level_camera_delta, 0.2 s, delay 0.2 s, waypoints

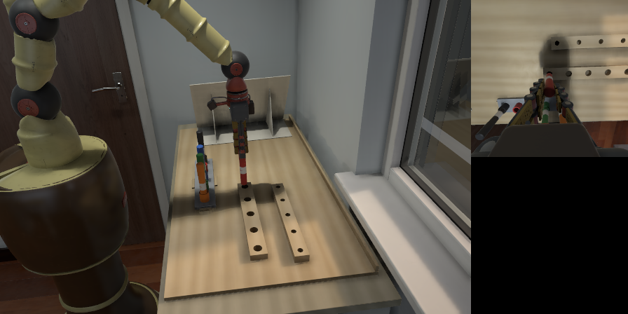R -18 557 1019, 1 100 0, 10 0 -99, 21. Base. Camera 732, -3 49 87, 100 7 0

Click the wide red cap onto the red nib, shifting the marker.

R474473538500500500490 B500499500
